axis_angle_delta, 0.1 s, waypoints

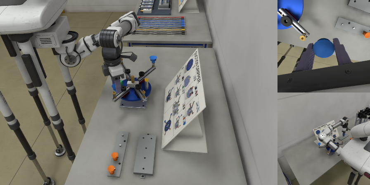R 518 -295 225, 1 -1 -100, 41 -91 1, 40. Base. Camera 661 -1060 820, -5 77 -63, 100 2 -5

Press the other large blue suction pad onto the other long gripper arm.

position: -0.4 9.4 -0.1; rotation: 0.72 0.67 0.17 0.4; gripper: 3.0
